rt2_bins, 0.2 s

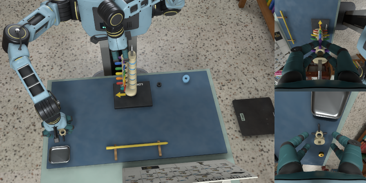R 550 -259 71, -11 -2 -99, 17 -99 0, 58, tips 19 -37 131, 19 37 131, -19 37 131, -19 -37 131. L 375 10 299, 0 12 -99, -100 -1 0, 3, tips 19 9 130, 19 -10 130, -19 -16 131, -19 15 131. Base. Camera 1106 1 1219, -53 5 -85, 8 100 1

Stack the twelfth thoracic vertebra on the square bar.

0 128 128 128 128 128 128 122 128 128 128 128 128 128 128 128 128 128 128 128 128 128 128 128 128 128 164 128 154 132 128 101 133 128 99 135 128 157 135 128 128 128
